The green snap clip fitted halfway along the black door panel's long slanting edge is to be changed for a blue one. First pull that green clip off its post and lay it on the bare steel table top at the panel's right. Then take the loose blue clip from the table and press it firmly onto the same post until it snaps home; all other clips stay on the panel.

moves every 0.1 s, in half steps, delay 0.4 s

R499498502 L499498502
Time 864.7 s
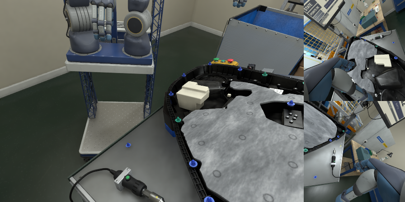C541 R475546377500600500505500400081t513490603i518589604m503589605r489590602e428483470 L579533440500600500494500600081t513510603i518411604m503411605r489410602e501483479

hold
Ri501500500r500491501
Rm501500500r500464495 L499498504
Ri502500500m502500500r502447473
Rr502457456
Rr502481464
Rr501497482
Rr500499494
Rt500501500i500499500m500499500r500500495
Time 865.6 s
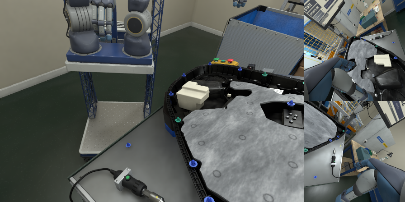C541 R475546377500600500505500400081t513490603i519589604m504589605r489553596e428483470 L579533440500600500494500600081t513510603i518411604m503411605r489410602e501483479

R509510502498494499500t500512501i500485501m500488500
R523526500494486498500t500512501
R540546498491476498500t500514501i500488500m500488500
R553560493490470497500t500513500i500489500m500488500
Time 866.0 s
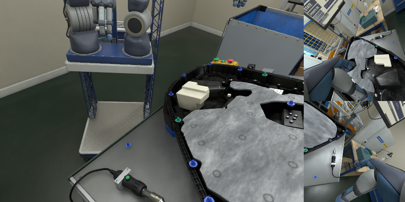C541 R475546377500600500505500400081t513489603i520589604m505589605r492533559e428483470 L579533440500600500494500600081t513510603i518411604m503411605r489410602e501483479

R560570491488466496500t500513500i500488500m500488500
R563574491488464496500t500512500i500489500m500488500
R563574491488464496500t500504500i500495500m500495500
R565574492488464496500t500503500i500497500m500495500
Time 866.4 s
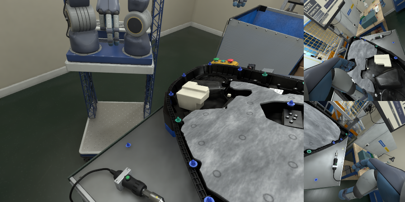C541 R480552376501600497515497401061t513502605i520574605m505577605r491533555e430483468 L579533440500600500494500600081t513510603i518411604m503411605r489410602e501483479

R565576492488464496500t500499500m500499500
R565576492488464496500t500506499i500496499m500496499r500500499
R565574492486464495500t500501500i500499500m500499500r500501500
R564574489486464495500t500507499i500497500m500496499r500500499
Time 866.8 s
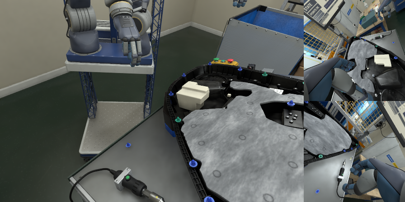C541 R493567373505599489540488409035t513515605i520562605m505564605r491533555e437485459 L579533440500600500494500600081t513510603i518411604m503411605r489410602e501483479

R564574486486464495500t499500500i500502500m500500501r500500501
R562574485488464496500t500499500e578560452
R561570484488466496500i500502500m500501500e568564452
R555566482488466496500e556564447
